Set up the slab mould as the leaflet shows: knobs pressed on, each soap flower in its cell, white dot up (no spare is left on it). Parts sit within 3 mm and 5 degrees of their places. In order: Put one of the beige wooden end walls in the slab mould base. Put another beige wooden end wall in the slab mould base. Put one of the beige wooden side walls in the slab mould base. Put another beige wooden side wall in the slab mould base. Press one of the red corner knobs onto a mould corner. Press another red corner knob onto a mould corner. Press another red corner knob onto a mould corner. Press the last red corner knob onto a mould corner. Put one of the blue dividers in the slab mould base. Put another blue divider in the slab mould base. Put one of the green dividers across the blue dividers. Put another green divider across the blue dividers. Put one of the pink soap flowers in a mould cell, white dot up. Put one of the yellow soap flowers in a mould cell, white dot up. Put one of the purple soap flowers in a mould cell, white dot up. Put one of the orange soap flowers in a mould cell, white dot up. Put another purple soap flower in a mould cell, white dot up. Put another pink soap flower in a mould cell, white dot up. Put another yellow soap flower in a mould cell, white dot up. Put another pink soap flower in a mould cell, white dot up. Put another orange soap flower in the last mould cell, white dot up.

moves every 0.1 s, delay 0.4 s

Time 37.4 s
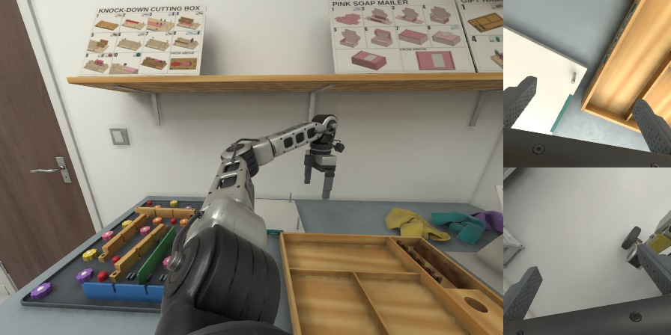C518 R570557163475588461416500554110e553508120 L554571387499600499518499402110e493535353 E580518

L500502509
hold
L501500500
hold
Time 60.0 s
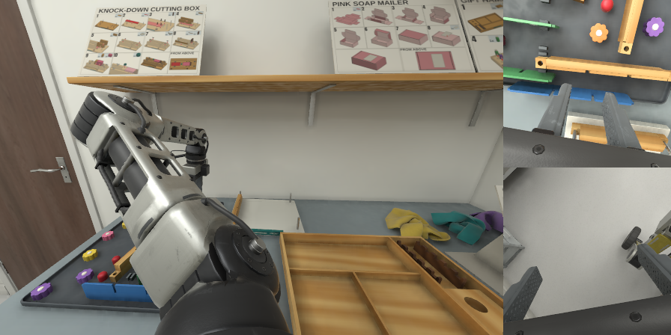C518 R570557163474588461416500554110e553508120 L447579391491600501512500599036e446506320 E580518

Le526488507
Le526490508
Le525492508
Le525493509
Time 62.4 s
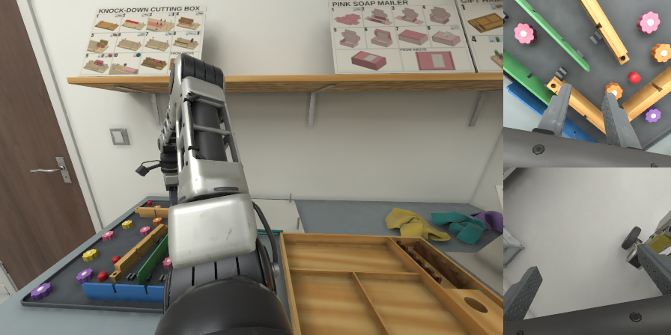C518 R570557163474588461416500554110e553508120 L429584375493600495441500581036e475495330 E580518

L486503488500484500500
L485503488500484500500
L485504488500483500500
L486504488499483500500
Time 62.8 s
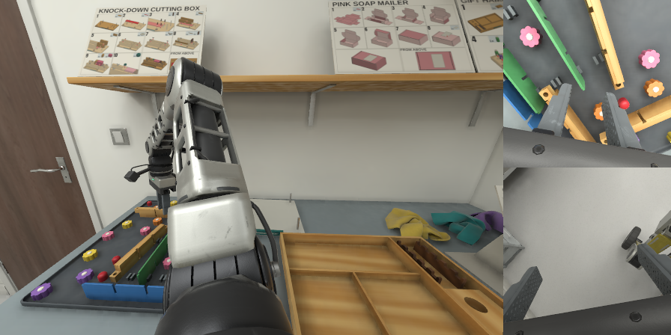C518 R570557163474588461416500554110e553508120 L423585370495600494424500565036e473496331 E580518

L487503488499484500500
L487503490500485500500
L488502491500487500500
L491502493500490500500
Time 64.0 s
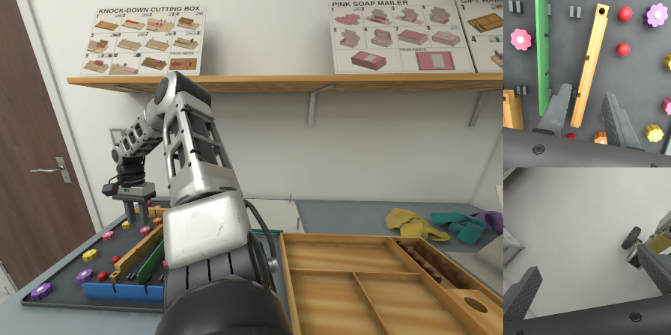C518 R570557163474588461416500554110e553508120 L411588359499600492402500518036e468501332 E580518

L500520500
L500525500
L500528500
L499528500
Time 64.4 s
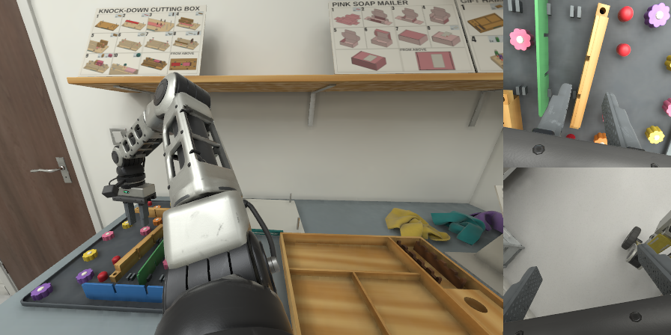C518 R570557163474588461416500554110e553508120 L410592359499600492402500518036e467502333 E580518

L500525500
L500522500
L500517500
L500512500e495505500
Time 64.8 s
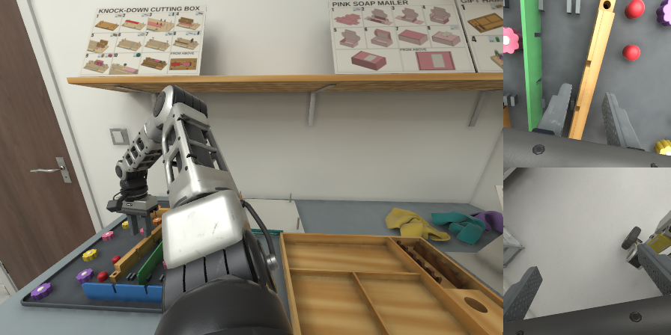C518 R570557163474588461416500554110e553508120 L410604359499600491402500518036e464507336 E580518

L500506501
hold
hold
L501500500500500500495
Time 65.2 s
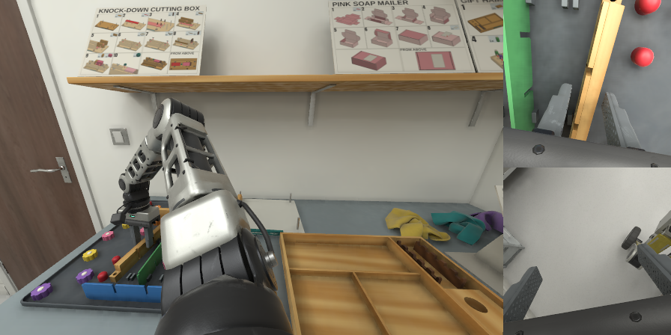C518 R570557163474588461416500554110e553508119 L410610359499600491402500518036e462511337 E580518

hold
L500500500500500500495
hold
L500500500500500500495
hold
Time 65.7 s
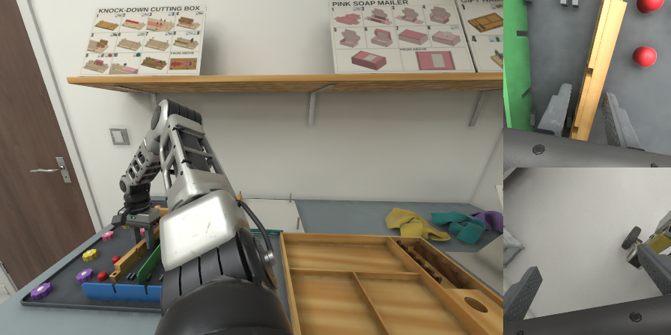C518 R570557163474588461416500554110e553508120 L411611359499600492402500518031e461511337 E580518

L500500500500500500495
hold
L500500500500500500495
hold
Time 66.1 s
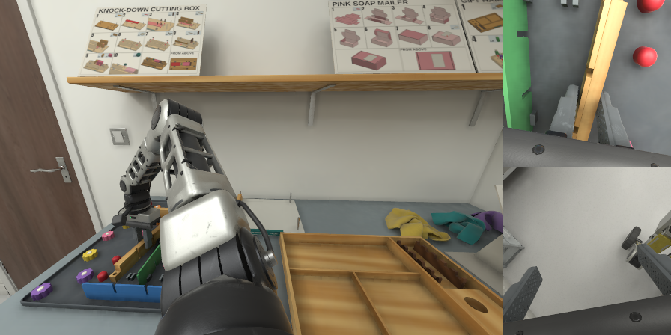C518 R570557163474588461416500554110e553508120 L411610359499600492402500518022e461511337 E580518

L500500500500500500495
L500500500500500500504
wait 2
L500488500
L500475500
L499463499
L501458500500501500500
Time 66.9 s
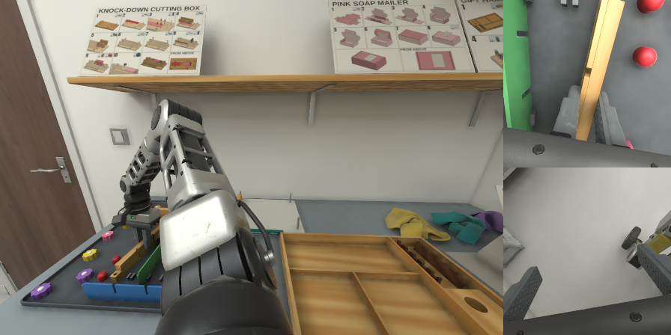C518 R570557163474588461416500554110e553508120 L411610359499600492402500518017e461511337 E580518

L508460503500505500500
L516468505500510499500
L523482508500515499500
L526494510500517500500
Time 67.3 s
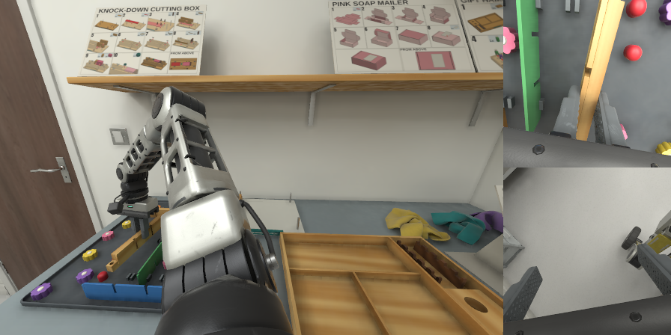C518 R570557163475588461416500554110e553508120 L411594360498600492402499520017e466504334 E580518

L528500510500518500500
L528500509500518500500
L528500510500518500500
L528500510499518500500
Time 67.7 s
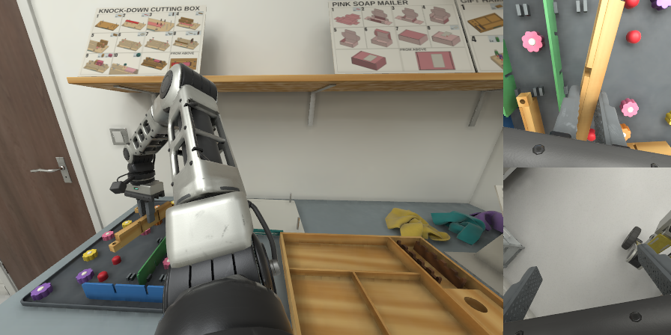C518 R570557163475588461416500554110e553508120 L420587363497600492408500538017e473497331 E580518

L528500511500518499500
L528500510500518499500
L528500510500518500500e508493494
L529500510500518500500
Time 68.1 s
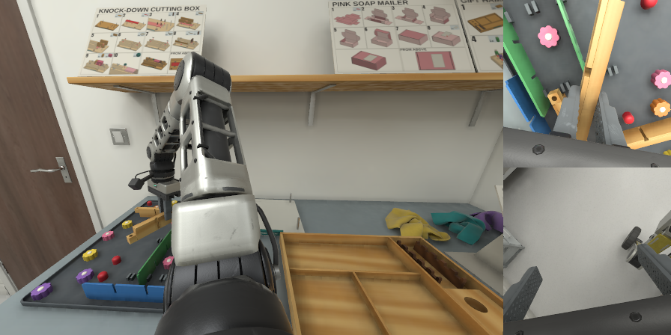C518 R570557163475588461416500554110e553508120 L432587367494600493422500562017e480493330 E580518

L528500510500518500500
L527499511500518500500
L528500511500518499500
L528500511500518499500
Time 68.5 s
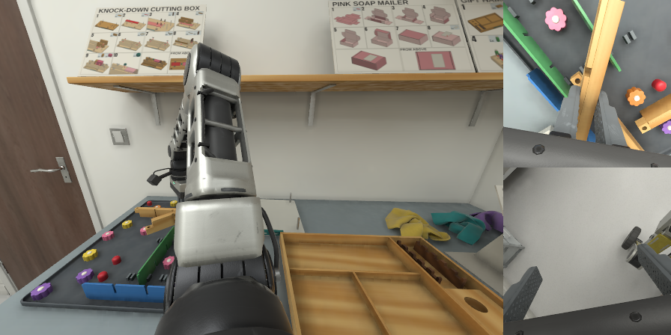C518 R570557163475588461416500554110e553508120 L445587372493600495442500581017e484491328 E580518

L528500510500518500500
L529500510501518500500
L528500511501518500500
L528499511500518499500
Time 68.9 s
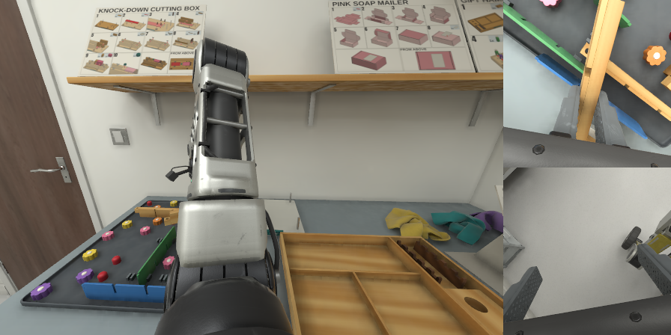C518 R570557163475588461416500554110e553508120 L457587377492600497467501594017e487489327 E580518

L528500511500518499500
L528500510500518500500
L528500510500518500500
L528500510500518500500
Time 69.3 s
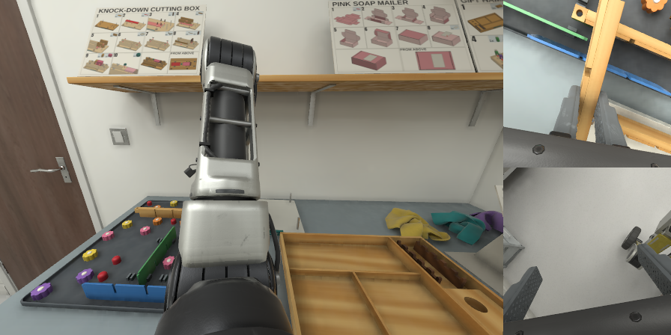C518 R570557163475588461416500554110e553508120 L471587382492600500497500600017e491489327 E580518

L528500510500518500500
L528500510500518500500
L528501510500518500500
L529501510500518499500
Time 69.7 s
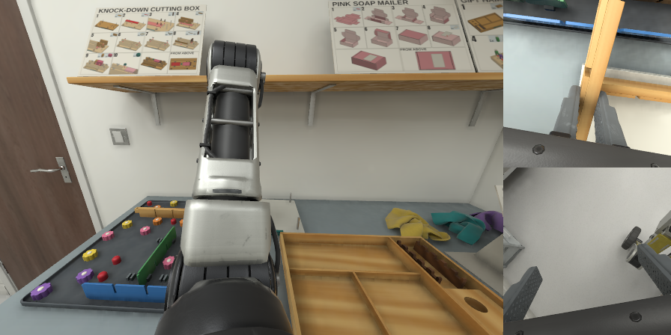C518 R570557163475588461416500554110e553508120 L482587386492600502521500598017e493490328 E580518

L529500510500518499500
L528500510500518500500
L528500510501518500500
L529500510501518500500
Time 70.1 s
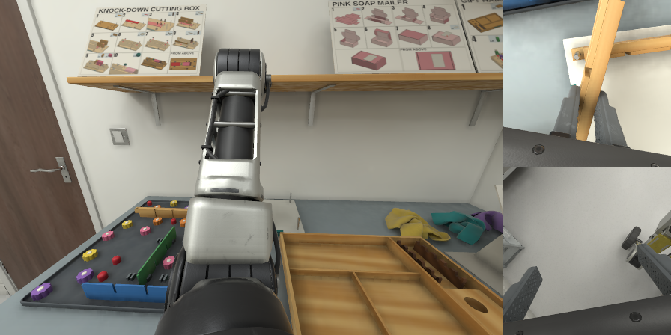C518 R570557163474588461416500554110e553508120 L494588391492600504548500588017e496491330 E580518

L529500510500518500500
L528500510500518499500
L528500511500518499500
L528500510500518500500
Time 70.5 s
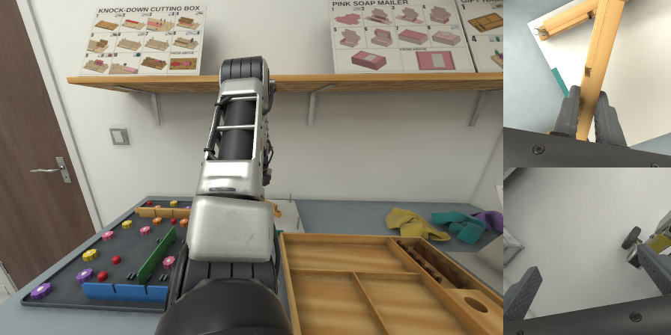C518 R570557163475588461416500554110e553508120 L508588396494600506572500569017e498494332 E580518

L529499510500518500500
L529499510500518500500
L528500511501518500500
L528500511501518499500
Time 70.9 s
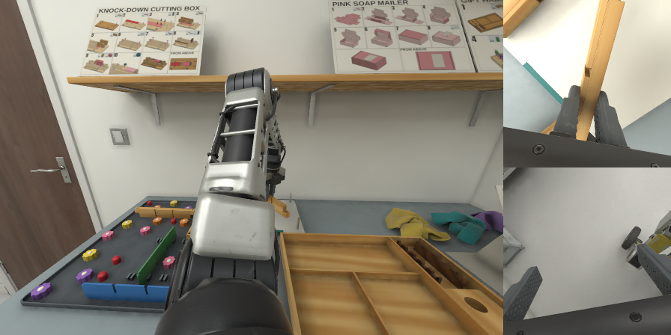C518 R570557163475588461416500554110e553508120 L519588400496600507587500549017e500499336 E580518

L528500510500518499500
L528500510500518500500
L526501510500516500500
L523502508500514500500
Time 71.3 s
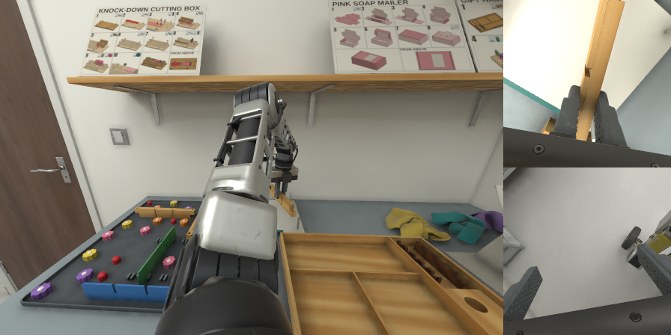C518 R570557163475588461416500554110e553508120 L532588405498600509597500524017e504505340 E580518

L516505505501510499500
L509507503501506499500
L505505502
hold
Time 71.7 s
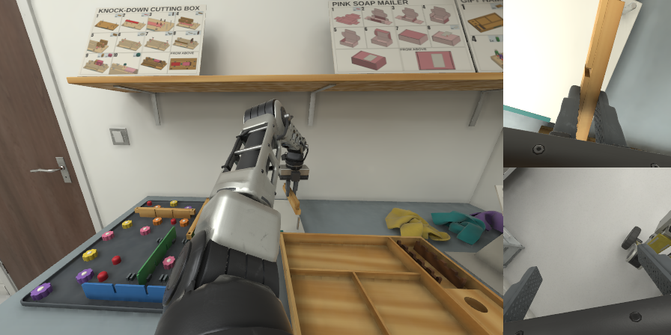C518 R570557163475588461416500554110e553508119 L543588409500600508600501499017e509512344 E580518

L500499500500500500500
hold
L500500500
L501502499
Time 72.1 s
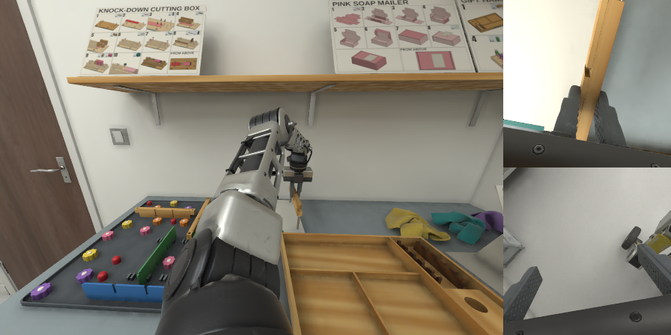C518 R570557163474588461416500554110e553508119 L545591410501600509600500494017e511515345 E580518

L501503499500501501500
L500505499
L500507500
L500508500
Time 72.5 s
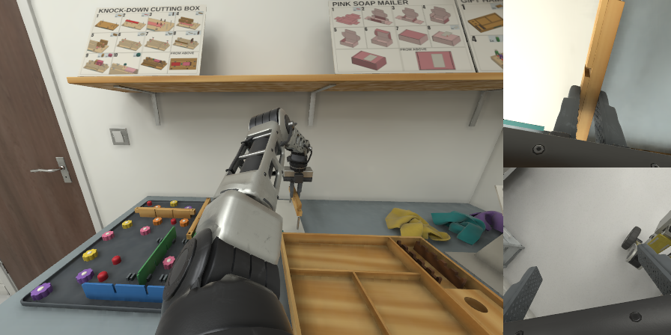C518 R570557163474588461416500554110e553508120 L545591410501600509600500493017e511515345 E580518

L500508500
L500508500
L500507500
L500506500
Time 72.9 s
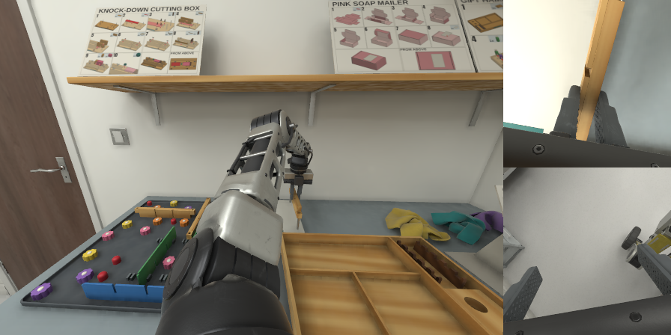C518 R570557163474588461416500554110e553508120 L546594409500600509600501492017e512516345 E580518

L500505499
L500504500
L500503500
hold
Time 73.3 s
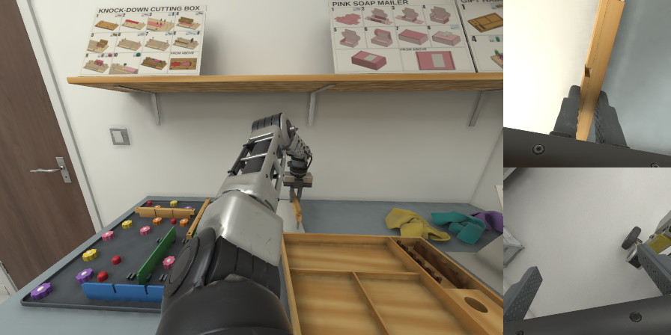C518 R570557163474588461416500554110e553508120 L546597410500600509600501493017e512518346 E580518

hold
hold
L500503500
L500506500
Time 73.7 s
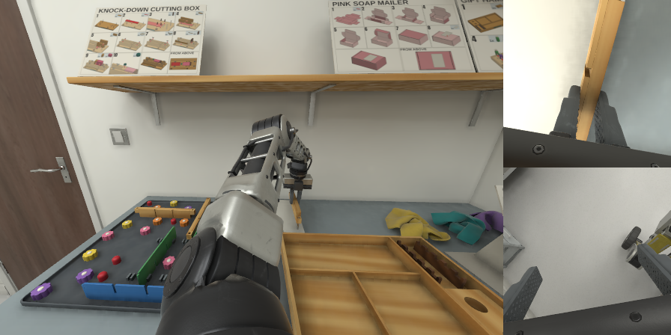C518 R570557163474588461416500554110e553508120 L546598409500600509600501493017e512518346 E580518

L500509500
L500511501
L500511501
L500509500
L500507500
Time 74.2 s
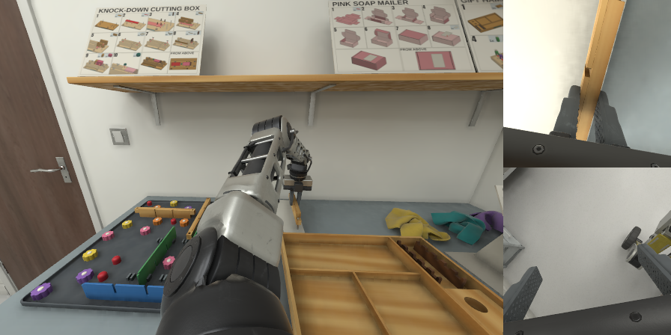C518 R570557163474588461416500554110e553508120 L546601409500600509600501493017e512519346 E580518

L500506500
L500503500
hold
hold
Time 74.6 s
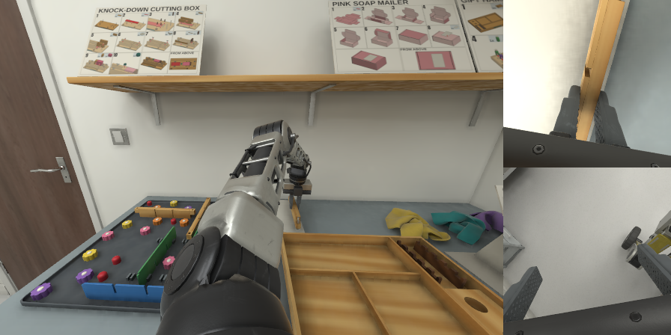C518 R570557163474588461416500554110e553508120 L546605410500600509600501493017e513522347 E580518

L500500500500500500519
hold
hold
hold
hold
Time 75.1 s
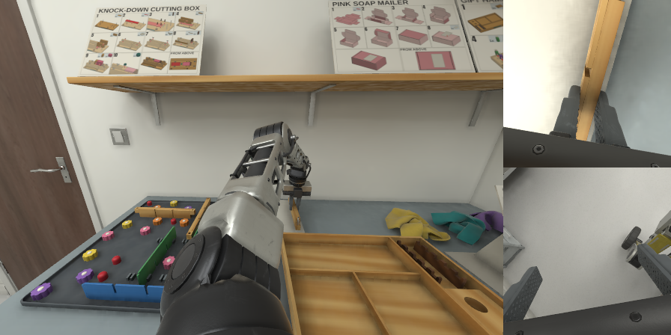C518 R570557163474588461416500554110e553508120 L546606410500600509600501493017e513522347 E580518

hold
L500489500500500500496
L500476500
L496466502501500500500
L489463506503500500500
L478468513507500499500
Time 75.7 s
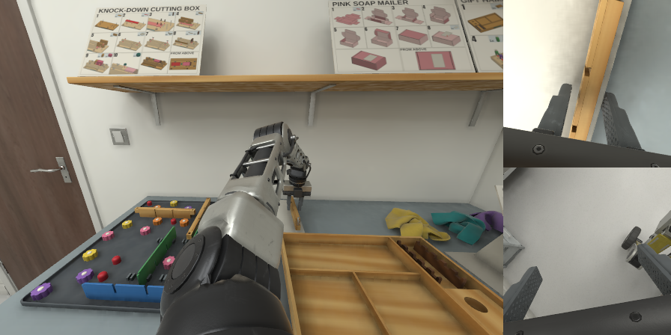C518 R570557163474588461416500554110e553508119 L545604410500600509600501493032e512521347 E580518

L468476519511500499500
L462482522512500499500
L462483523512500499500e479483493
L465485521511499499500
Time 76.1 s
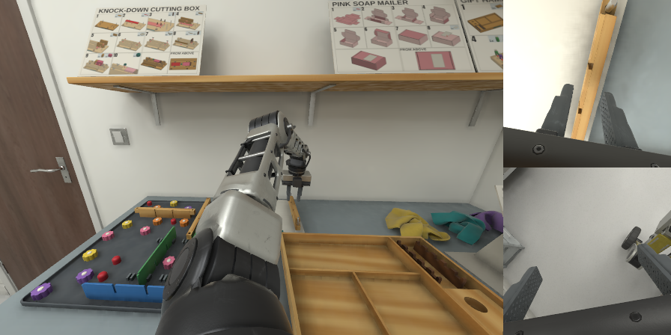C518 R570557163474588461416500554110e553508120 L540589413501599515600500493032e507512344 E580518

L470487517510499499500
L476490513508500500500
L483493510506500500500
L491497506
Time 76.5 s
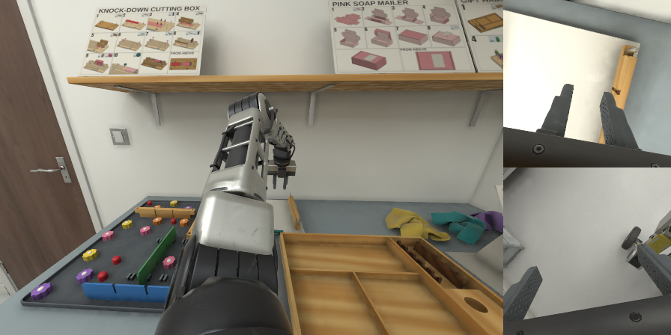C518 R570557163474588461416500554110e553508120 L526583421502595530600500493032e497505342 E580518

hold
hold
hold
hold
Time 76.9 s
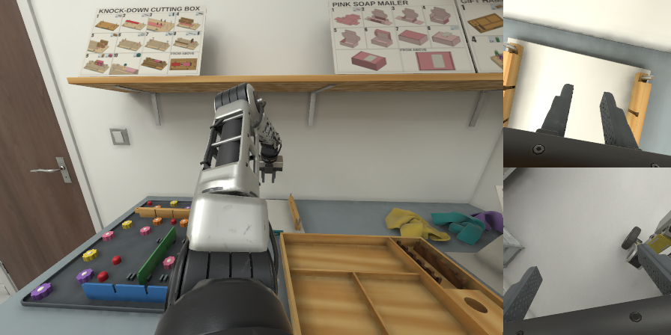C518 R570557163474588461416500554110e553508120 L517579426503591540600499493032e492503340 E580518

hold
L490501496499500500500
L479503492497500500500
L469504489496499500500
L462506487494499501500
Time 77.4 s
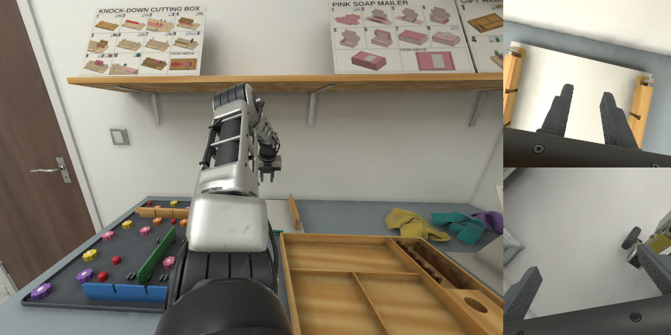C518 R570557163474588461416500554110e553508120 L516579426503592540600500493032e492503340 E580518

L459506486494499501500
L458506487494499501500
L457506486493499501500
L457506486493499500500
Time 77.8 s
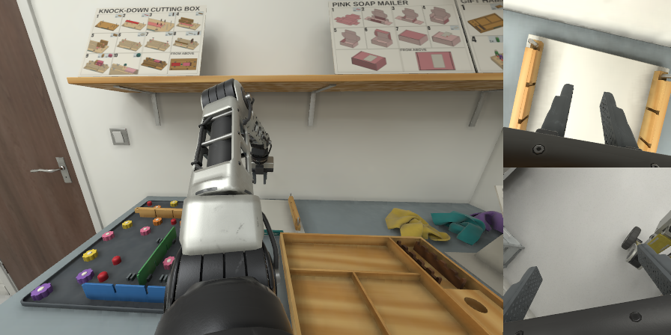C518 R570557163474588461416500554110e553508120 L504581422502594535600500494032e485502338 E580518

L458506486494499500500
L458506485494499501500
L458506485493499501500
L458505486493499501500
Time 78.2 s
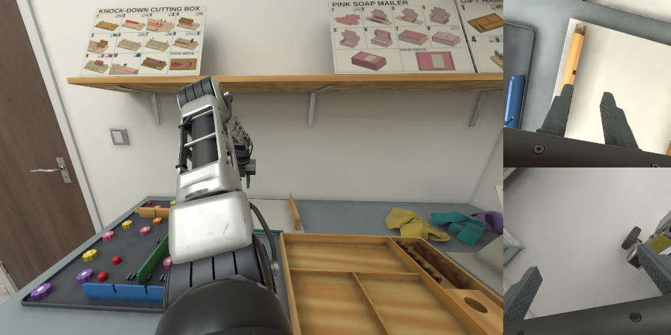C518 R570557163474588461416499554110e553508120 L485583415502597525600500496032e474502336 E580518

L458506486494498501500
L459506485494498500500
L463505487494499500500
L467504489495500501500
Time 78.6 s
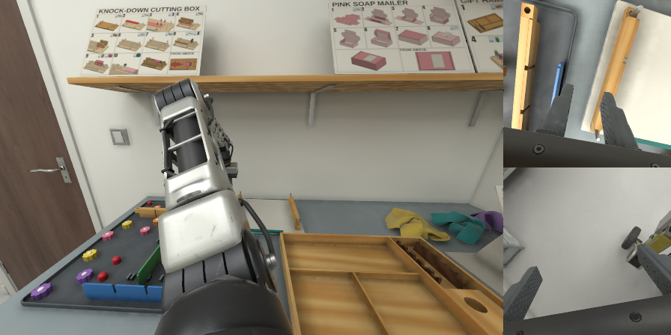C518 R570557163474588461416500554110e553508120 L467586409501599516600500497032e466503334 E580518

L475504491496500501500
L482503494
L490502497499499500500
hold
